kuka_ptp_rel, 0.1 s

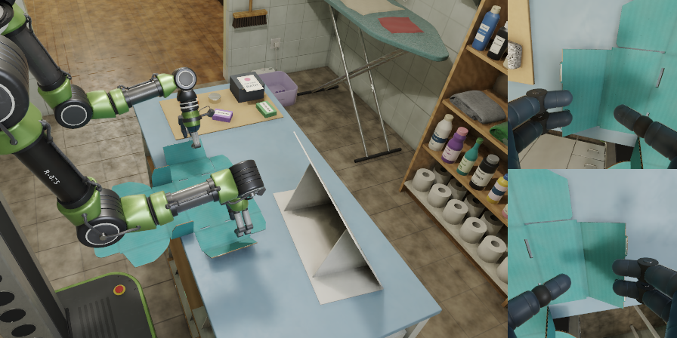R joints 3 9 89 32 -99 92, 521 -205 84, 0 -14 -99, 0 -99 14, 40, tips 0 -30 129, 12 27 130, -12 27 130. L joints 2 9 89 32 -98 92, 519 201 83, 0 15 -99, 0 -99 -15, 40, tips 0 30 130, 12 -27 131, -12 -27 131. Torso joints 744. Base. Camera 204 -879 1025, 34 64 -69, 91 -42 6

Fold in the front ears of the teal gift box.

R: PTP_REL {A1 0.89, A2 3.15, A3 -6.57, A4 3.80, A5 1.72, A6 -2.48}
R: GRIP(41.1)
L: PTP_REL {A1 0.80, A2 3.12, A3 -6.48, A4 3.81, A5 1.92, A6 -2.56}
L: GRIP(41.3)
